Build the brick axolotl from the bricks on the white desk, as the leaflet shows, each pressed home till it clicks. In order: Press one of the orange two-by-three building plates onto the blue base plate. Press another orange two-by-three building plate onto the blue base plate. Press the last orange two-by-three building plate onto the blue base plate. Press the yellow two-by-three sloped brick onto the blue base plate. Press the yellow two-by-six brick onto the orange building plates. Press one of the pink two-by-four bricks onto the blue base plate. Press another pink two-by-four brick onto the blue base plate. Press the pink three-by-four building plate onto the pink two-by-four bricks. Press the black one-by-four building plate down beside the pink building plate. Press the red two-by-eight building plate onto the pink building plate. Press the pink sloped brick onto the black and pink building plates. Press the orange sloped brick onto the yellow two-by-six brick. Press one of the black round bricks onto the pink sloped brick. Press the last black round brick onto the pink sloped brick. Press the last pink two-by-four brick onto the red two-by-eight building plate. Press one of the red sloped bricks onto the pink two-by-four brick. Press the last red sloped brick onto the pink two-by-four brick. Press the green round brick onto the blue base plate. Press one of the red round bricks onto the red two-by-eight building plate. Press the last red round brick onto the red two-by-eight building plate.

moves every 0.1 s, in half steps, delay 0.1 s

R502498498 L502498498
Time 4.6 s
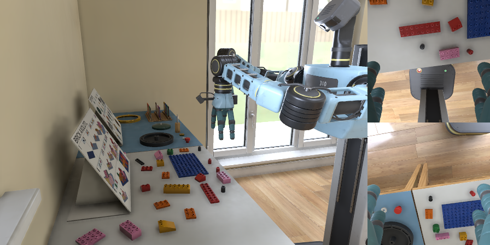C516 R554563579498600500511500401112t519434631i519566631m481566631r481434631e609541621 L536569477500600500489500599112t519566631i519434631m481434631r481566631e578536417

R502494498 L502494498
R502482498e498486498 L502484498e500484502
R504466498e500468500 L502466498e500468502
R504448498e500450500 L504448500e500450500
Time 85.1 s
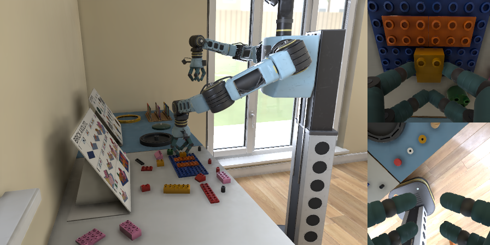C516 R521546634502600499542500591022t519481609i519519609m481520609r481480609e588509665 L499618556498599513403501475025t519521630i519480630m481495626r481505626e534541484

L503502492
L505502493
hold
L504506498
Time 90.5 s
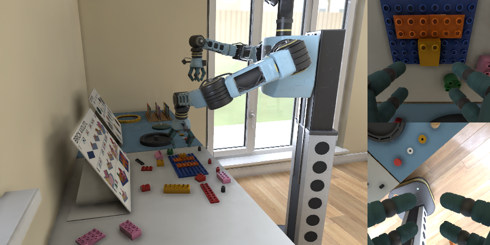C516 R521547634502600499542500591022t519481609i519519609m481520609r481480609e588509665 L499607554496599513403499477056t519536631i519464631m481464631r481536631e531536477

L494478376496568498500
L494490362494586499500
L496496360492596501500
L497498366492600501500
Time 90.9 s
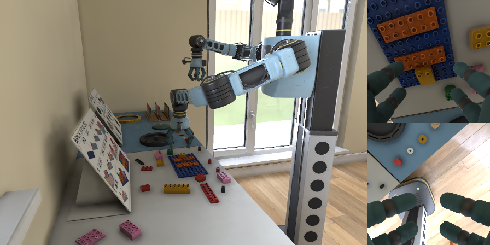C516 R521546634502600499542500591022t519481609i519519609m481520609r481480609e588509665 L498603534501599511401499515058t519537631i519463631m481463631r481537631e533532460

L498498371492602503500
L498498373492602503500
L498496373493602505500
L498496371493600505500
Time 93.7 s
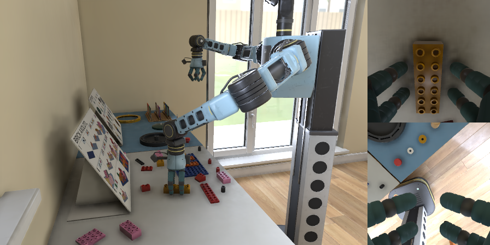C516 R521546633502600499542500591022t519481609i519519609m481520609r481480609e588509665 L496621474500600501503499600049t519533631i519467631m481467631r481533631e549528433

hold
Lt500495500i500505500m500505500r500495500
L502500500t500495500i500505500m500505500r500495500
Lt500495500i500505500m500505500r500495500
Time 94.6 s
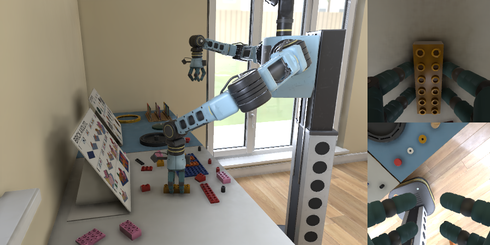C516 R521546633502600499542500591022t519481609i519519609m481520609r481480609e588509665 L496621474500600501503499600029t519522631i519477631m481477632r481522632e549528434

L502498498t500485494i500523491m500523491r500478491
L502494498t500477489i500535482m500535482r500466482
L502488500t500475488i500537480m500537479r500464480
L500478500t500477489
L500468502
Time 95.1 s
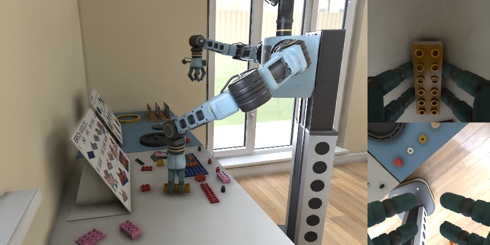C516 R521546633502600499542500591022t519481609i519519609m481520609r481480609e588509665 L496620474500600501503499600025t519519630i519478631m481479631r481520631e549527433

L502460502
L502458502
L504468500
hold
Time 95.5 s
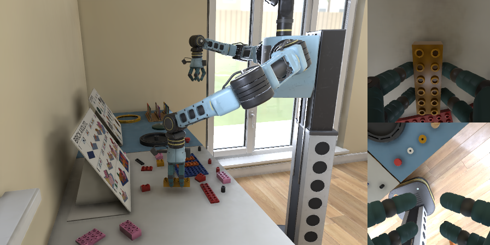C516 R521546633502600499542500591022t519481609i519519609m481520609r481480609e588509665 L496613474500600501503499600025t519519630i519478631m481479631r481520631e550525431

hold
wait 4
L502498502
hold
hold
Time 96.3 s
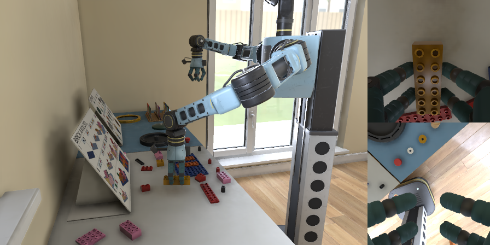C516 R521546633502600499542500591022t519481609i519519609m481520609r481480609e588509665 L496612474500600501503499600025t519519630i519478631m481479631r481520631e550525431

hold
L504490518500506500500
L508480539500516500500
L512476571500534500500
L517480597500554500500e460500541
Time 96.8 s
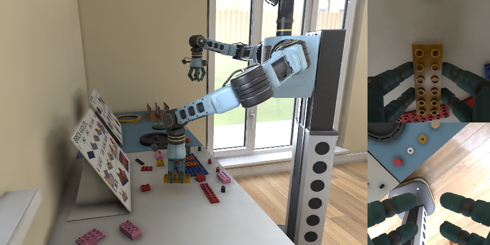C516 R521546633502600500542500591022t519481609i519519609m481520609r481480609e588509665 L496611478500600501508499600025t519519630i519478631m481479631r481520631e549524432

L517484615500572500500e452502554
L518486625500586500500e447502564
L518488627500592500500
L520488625500596500500
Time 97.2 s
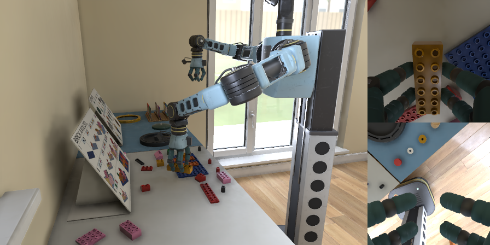C516 R521547634502600500542500591022t519481609i519519609m481520609r481480609e588509665 L499608497500600500547500588025t519519630i519478631m481479631r481520631e540525442

L520490627500596500500
L523492628502594500500
L522496626502584500500
L521500616502570500500
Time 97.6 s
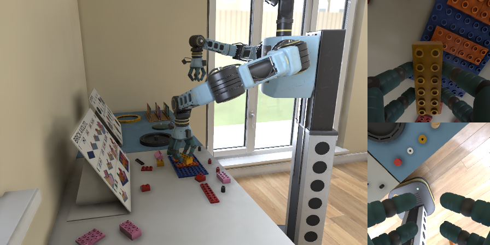C516 R521546634502600500542500591022t519481609i519519609m481520609r481480609e588509665 L501607519501600500586500551025t519519630i519478631m481479631r481520631e533526456

L516512589502548500500
L513526559502528502500
L507538529
L505542509
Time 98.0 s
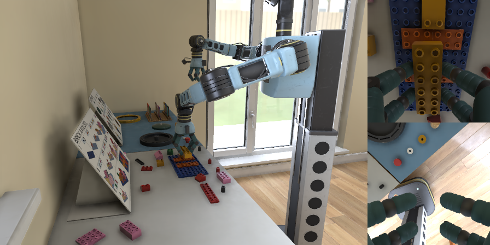C516 R521547634502600499542500591022t519481609i519519609m481520609r481480609e588509665 L504610533501600500597499525025t519519630i519478631m481479631r481520631e530529467

L502536502
L504528498
Lt500478490i500537479m500537479
L502506498500500500500
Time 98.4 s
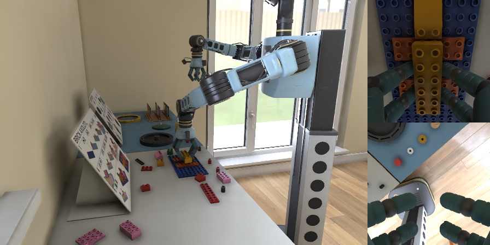C516 R521546634502600499542500591022t519481609i519519609m481520609r481480609e588509665 L504616534500600500597500525025t519519630i519478631m481479631r481520631e531532468

hold
hold
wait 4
L502498496
hold
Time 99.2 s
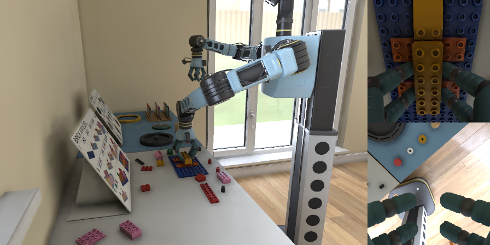C516 R521547634502600499542500591022t519481609i519519609m481520609r481480609e588509665 L504616534501600500597499525025t519519630i519478631m481479631r481520631e531532468

hold
hold
L502500500500500502500
L504502500498500504500
L504506500
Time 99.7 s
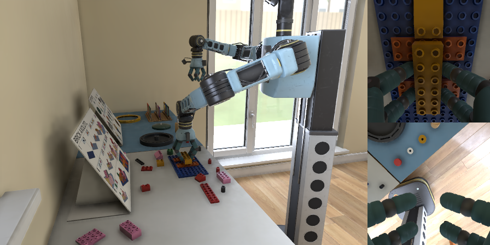C516 R521547634502600499542500591022t519481609i519519609m481520609r481480609e588509665 L504616534500600500597500525025t519519630i519478631m481479631r481520631e531532468

L504508500
L504508500
L502504502
L502502502
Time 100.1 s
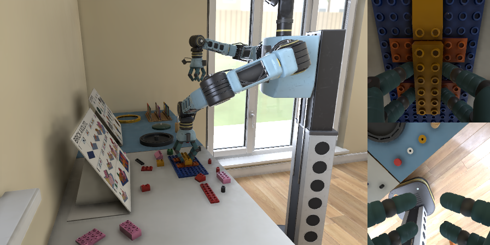C516 R521546634502600499542500591022t519481609i519519609m481520609r481480609e588509665 L504617534499600499597501525025t519519630i519478631m481479631r481520631e531532469

L500502504
L498504502
L498504500
L500506498
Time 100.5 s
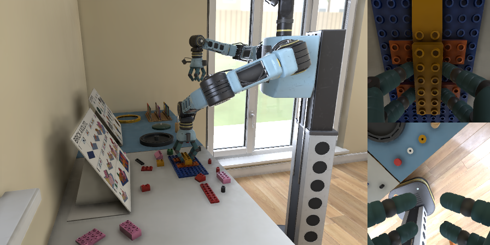C516 R521547634502600499542500591022t519481609i519519609m481520609r481480609e588509665 L504617535499600499597501525025t519519630i519479631m481479631r481520631e531532470

L502508496
L502504496
L502500496
L502498496
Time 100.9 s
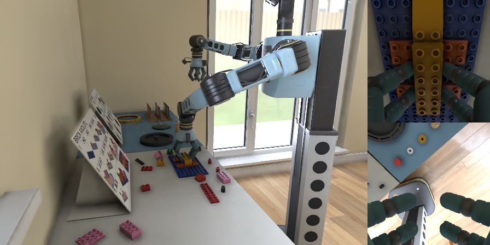C516 R521547634502600499542500591022t519481609i519519609m481520609r481480609e588509665 L504617535499600499597501525025t519520630i519479630m481479631r481520631e531532470

hold
hold
Lt500478491
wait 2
Lt500489496i500520492m500520492r500481493
Lt500500499i500499500m500499500r500499500
Lt500502500i500498500m500498500r500502500
Lt500504500i500496500m500496500r500504500
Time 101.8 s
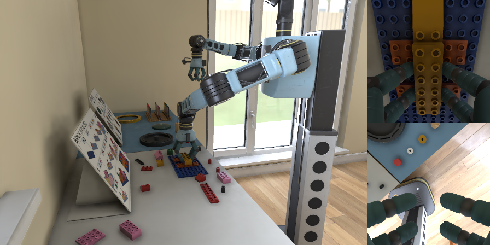C516 R521546634502600499542500591022t519481609i519519609m481520609r481480609e588509665 L504617535499600499597501525028t519521630i519477631m481477631r481521631e531532469

Lt500507501i500493500m500493500r500508500
Lt500508501i500493500m500493500r500508500
Li500496500m500495500r500506500
Lm500498500r500502500
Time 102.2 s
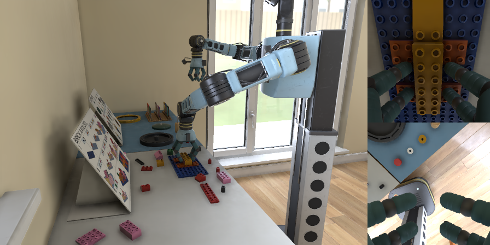C516 R521547634502600499542500591022t519481609i519519609m481520609r481480609e588509665 L504617535499600499597501525042t519529631i519471631m481471631r481529631e531532469

L502492498
L502478498
L502466498
L502460498
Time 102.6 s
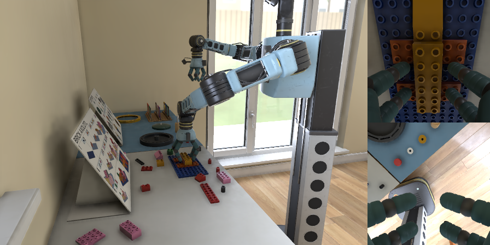C516 R521547634502600499542500591022t519481609i519519609m481520609r481480609e588509665 L504615534499600499597501525044t519530631i519470631m481470631r481530631e531531468

L502464500t500495500i500505500m500505500r500495500
L502476500502500498500
L500490498502500496500t500495500m500505500r500495500
L500498498t500495500i500504500m500505500r500495500
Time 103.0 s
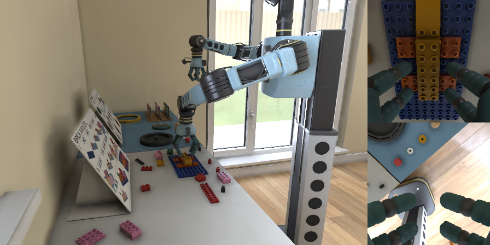C516 R521546634502600499542500591022t519481609i519519609m481520609r481480609e588509665 L504610535499600500597501525036t519526631i519474631m481474631r481526631e530529467

L500506498t500495500i500504500m500505500r500495500
L502512500t500495500i500504500m500505500r500495500
L504518500t500495500i500504500m500505500r500495500
L504520500498500500500t500495500i500504500m500505500r500495500
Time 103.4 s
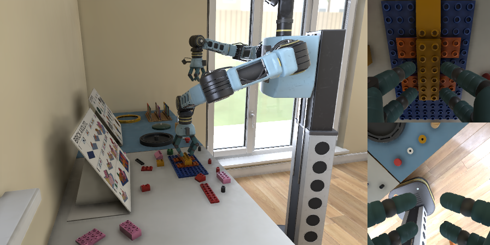C516 R521547634502600499542500591022t519481609i519519609m481520609r481480609e588509665 L504611535501600500597499525026t519520631i519478631m481479631r481521631e530530468

L504520498496500498500t500495500i500504500m500505500r500495500
L502518500494500499500t500495500i500504500m500505500r500495500
L502518500494500499500t500497500i500501500m500499500r500495500
L502522498494500499500t500495498i500507498m500508497r500493497
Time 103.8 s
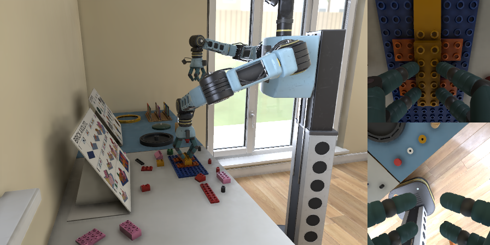C516 R521546634502600499542500591022t519481609i519519609m481520609r481480609e588509665 L504614535501600497597500525018t519516631i519481631m481483631r481516631e530531470

L500526498494500499500i500509497m500509497r500493497
Li500508497r500493497
L502522496502500500500t500496499i500508498
L502520496508500501500t500496499i500508498m500509497r500493497
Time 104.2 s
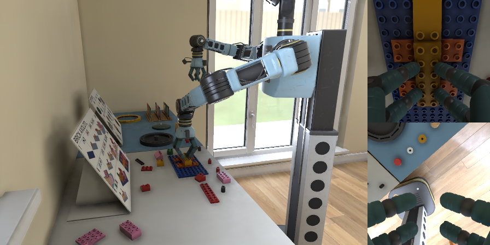C516 R521546634502600499542500591022t519481609i519519609m481520609r481480609e588509665 L504615535501600495597500525015t518514630i519483629m481484630r481514630e530531472

L501520494514500502500t500495499i500508498m500510497r500491497
L503520494517500504500t500494498i500510497m500511496r500490496
L503520494517500504500t500493498i500511497m500512496r500488496
Lt500492497i500512496m500514496r500487496
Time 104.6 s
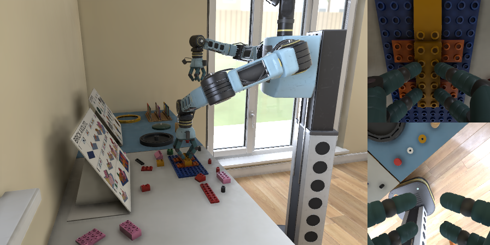C516 R521546634502600499542500591022t519481609i519519609m481520609r481480609e588509665 L504615535499600502597500525014t518514630i519484630m481484629r481515629e531531467

L502510496504500500500t500491497i500513495m500515496r500486496
L502492498494500497500t500490496i500515494m500516495r500485495
L502480500492500497500i500516493m500518494r500484494
L502474500t500489496i500517493m500519493r500482493
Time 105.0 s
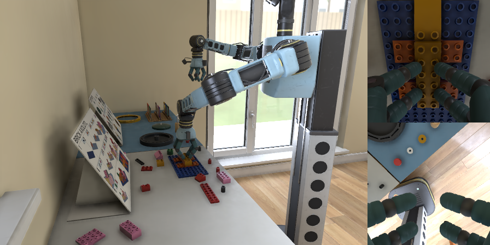C516 R520547634502600499543500591022t519481609i519519609m481520609r481480609e588509665 L504614535500600502597500525014t518514630i519484630m481484630r481514630e531531468

L504472500498500500500t500489496i500517493m500520492
L504476498t500489496i500515493m500518492r500483492
L504480498t500492496i500513494m500515493r500486493
L500480498t500502499i500501499m500502498r500498498
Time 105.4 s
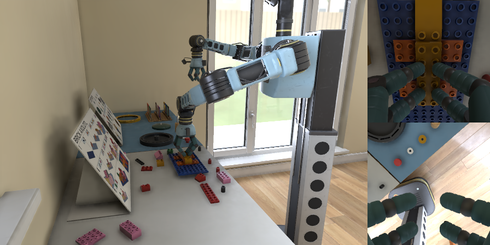C516 R521546634502600499542500591022t519481609i519519609m481520609r481480609e588509665 L504610535500600500597500525008t518511630i519488629m481488630r481511629e530529467

L500484498t500514501i500487501m500487501r500513501
Lt500518502i500482502m500482501r500519502
L502494498t500516502m500482502
Lt500508501m500490501
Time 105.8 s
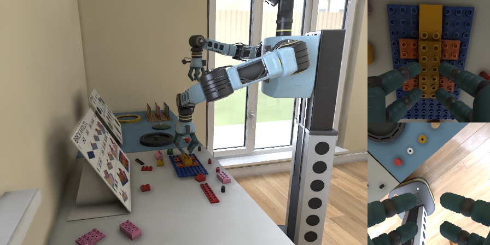C516 R521546634502600499542500591022t519481609i519519609m481520609r481480609e588509665 L504608535500600500597500525033t518525631i519476630m481477631r481523631e530528467

hold
hold
L507480493500498500500t500505500i500494500m500494500r500506500
L518460484500492500500t500517500i500482500m500482500r500517500
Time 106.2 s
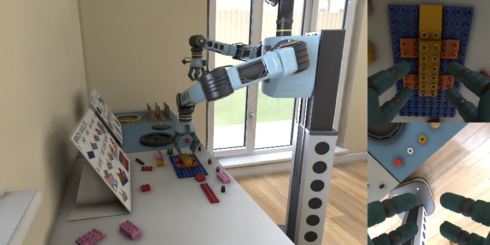C516 R521546634502600499542500591022t519481609i519519609m481520609r481480609e588509665 L504608535500600500597500525044t518530631i519470631m481470631r481530631e530528466

L538456463498470498500t500522500i500478500m500477500r500522500
L558468443496446498500i500482500
L573484431494424497500
L578496427493412495500
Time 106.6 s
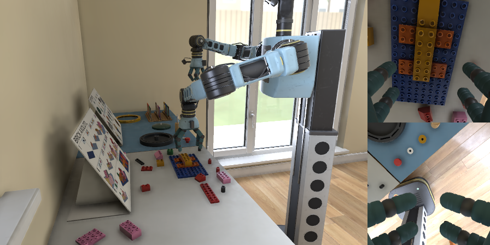C516 R521547634502600499542500591022t519481609i519519609m481520609r481480609e588509665 L510602529500600499590500543086t518552632i519450631m481449632r481550632e532525457

L576502429493404493500
L575504429493402493500
L573502431495400491500e537500437
L573502431495400491500
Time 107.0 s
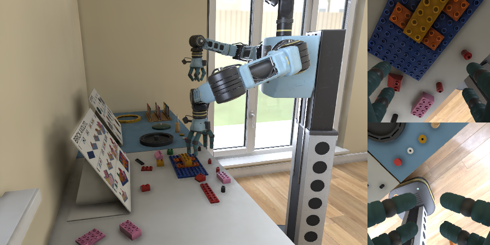C516 R521546634502600499542500591022t519481609i519519609m481520609r481480609e588509665 L523602517505600497556500583089t518553631i519447631m481447631r481552631e538526446

L575502429497400490500
L580504427497402490500
L580508427499410490500
L577514431499420490500
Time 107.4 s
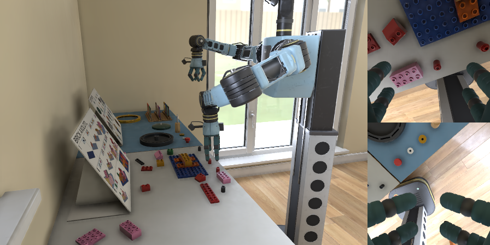C516 R521546634502600499542500591022t519481609i519519609m481520609r481480609e588509665 L535602506510599501502499600089t518553631i519447631m481447631r481553631e548525433

L560524445499444492500
L542532463500466496500
L524528481
hold
